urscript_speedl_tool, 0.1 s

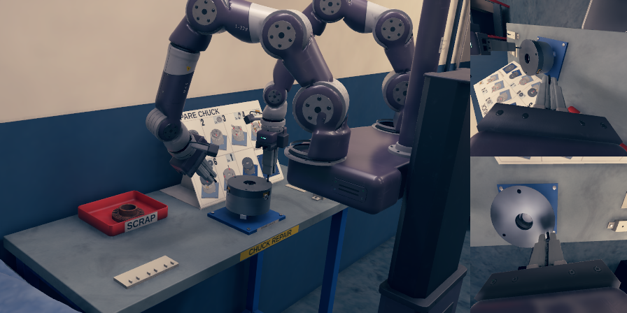R 132 467 1366, 2 100 5, 53 -5 84, 9. L -36 444 1217, 47 71 53, -47 71 -53, 4. Base. Camera 616, 2 30 95, 100 -7 0

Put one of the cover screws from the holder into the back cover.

speedl(in_tool([0.000, -0.001, 0.011, 0.00, 0.00, 0.00]), a=5) # right
rq_move(254) # right
speedl(in_tool([0.000, 0.000, 0.000, 0.00, 0.00, 0.00]), a=5) # left
rq_move(254) # left
set_base([0.000, 0.000, 0.00])
